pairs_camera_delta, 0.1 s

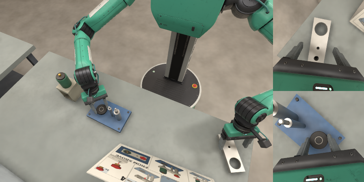R -180 91 823, 19 75 63, -91 37 -17, 53. L 406 229 678, 8 79 61, -100 9 2, 92. Base. Camera 776, -5 -52 -85

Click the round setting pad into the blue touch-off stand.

R: position x=+0 y=+3 z=+5 grip=-10 | L: position x=+0 y=+0 z=+0 | base forward=+0 left=+0 turn_left=+0.0
